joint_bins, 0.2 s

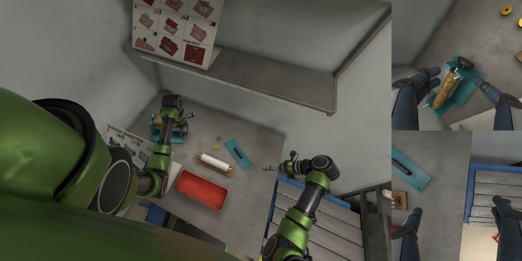R joints 12 6 97 41 -106 75, 518 -240 1029, 17 0 -98, 17 -98 3, 126, tips 0 -75 146, 12 74 147, -12 74 147. L joints 16 9 101 15 -114 27, 560 336 1069, 49 18 -85, -62 -61 -49, 60, tips 0 39 145, 12 -38 147, -12 -38 146. Torso joints 842. Base. Head 26 57. Camera 97 31 1834, 49 24 -84, 44 -90 0

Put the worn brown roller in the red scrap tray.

128 128 128 128 128 128 255 128 128 128 128 128 128 128 128 128 136 129 126 109 130 98 124 128 128 128 128 128 128 128 128 128 128 128 128 128 128 128
